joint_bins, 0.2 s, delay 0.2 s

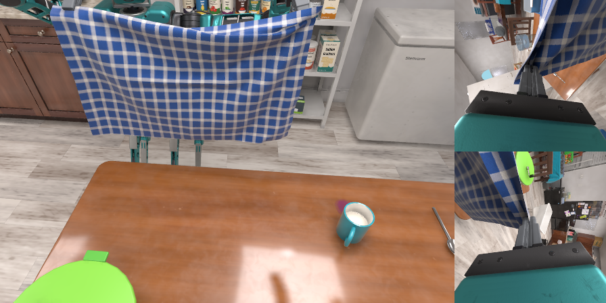R joints 126 11 -69 95 69 -107 167, 442 3 527, 85 -1 -53, 53 0 85, 2. L joints 117 80 -60 86 72 -90 87, 439 569 524, 83 23 -50, -54 12 -83, 3. Torso joints 133. Camera 1163 449 761, -72 -6 -69, -9 100 1

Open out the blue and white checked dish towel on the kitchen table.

128 128 128 128 128 128 128 2 128 128 128 128 128 128 128 15 128
